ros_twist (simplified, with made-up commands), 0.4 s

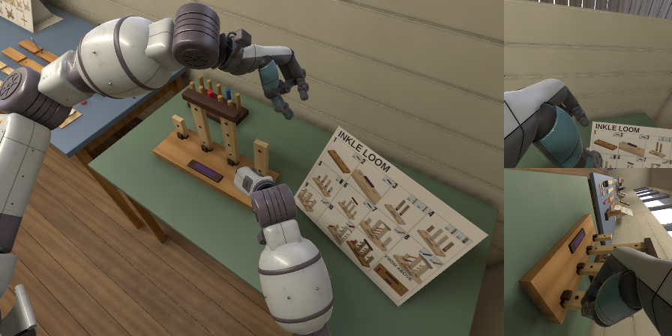R 795 179 917, 68 20 -71, -29 96 0, 0, tips 19 51 153, 26 63 155, 9 56 79. L 863 147 1203, 17 -57 -80, -96 -27 -1, 30, tips 22 -23 153, 22 -92 154, 9 -55 93. Base. Camera 479 -179 1637, 36 46 -81, 77 -64 -3

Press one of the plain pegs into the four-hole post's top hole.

right_twist: {linear: {x: -0.017, y: 0.018, z: 0.018}, angular: {x: 0.02, y: 0.11, z: 0.03}}
right_gripper: {position: 0.000}
right_thumb: {thumb_x: 0.000, thumb_y: 0.000, thumb_z: 0.000}
right_index: {index_x: 0.000, index_y: 0.000, index_z: 0.000}
right_middle: {middle_x: 0.000, middle_y: 0.000, middle_z: 0.000}
left_twist: {linear: {x: 0.000, y: 0.000, z: 0.032}, angular: {x: 0.00, y: 0.00, z: 0.00}}
left_gripper: {position: 0.030}
left_thumb: {thumb_x: 0.000, thumb_y: 0.000, thumb_z: 0.000}
left_index: {index_x: 0.000, index_y: 0.000, index_z: 0.000}
left_middle: {middle_x: 0.000, middle_y: 0.000, middle_z: 0.000}
cmd_vel: {linear: {x: 0.000, y: 0.000}, angular: {z: 0.000}}
